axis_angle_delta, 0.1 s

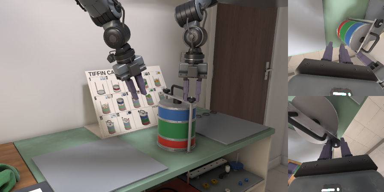R 223 33 207, 0 0 -100, -77 -64 0, 29. L 322 190 223, -5 -37 -93, -13 -92 38, 24. Base. Camera -370 693 414, 78 -59 -23, -60 -80 1

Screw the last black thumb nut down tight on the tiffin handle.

right position: 0.1 0.1 0.1; rotation: 0.00 0.00 -1.00 19.1; gripper: 0.0
left position: 0.0 0.0 0.0; rotation: 0.77 -0.60 -0.20 0.1
base: 0.0 0.0 0.0
